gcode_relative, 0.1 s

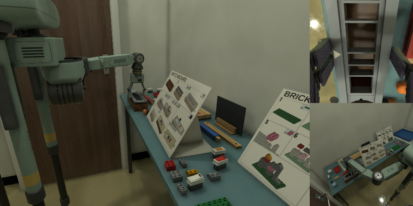R 576 483 831, -5 2 -100, 100 1 -5, 83. Base. Camera 337 -721 1184, 28 91 -32, 96 -29 -1

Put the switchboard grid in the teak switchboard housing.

G91 G1 X0.5 Y0.2 Z0.0 A-0.4 B-0.5 C0.0 S71.9
